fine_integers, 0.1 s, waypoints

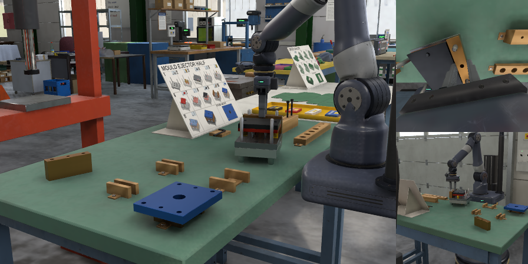R 382 -99 979, 0 0 -100, 27 -96 0, 26. Base. Camera -176 1190 1252, 52 -82 -23, -85 -53 -1
38168,-9893,97942,-31071,-4298,-11,2582,0,0,0

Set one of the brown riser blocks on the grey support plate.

38159,-9974,97991,-31103,-4329,-26,0,19,80,-1
